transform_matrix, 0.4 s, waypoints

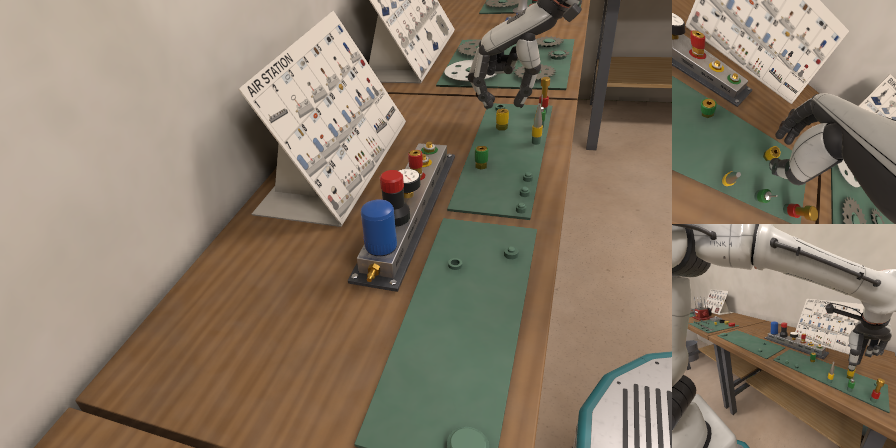R 548 -350 72, 0 1 -100, 100 0 0, 40, tips 22 36 177, 34 97 179, 9 97 178, -14 57 94, -30 56 84. Base. Camera 396 801 598, 38 -72 -58, -92 -37 -13
matrix: -0.004 1.000 0.001 0.548 1.000 0.004 0.006 -0.350 0.006 0.001 -1.000 0.072; gripper: 0.040; thumb: 0.022 0.036 0.177; index: 0.034 0.097 0.179; middle: 0.009 0.097 0.178; ring: -0.014 0.057 0.094; little: -0.030 0.056 0.084
base: 0.000 0.000 0.000

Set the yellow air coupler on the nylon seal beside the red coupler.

matrix: -0.010 1.000 0.000 0.548 1.000 0.010 0.002 -0.350 0.002 0.000 -1.000 0.045
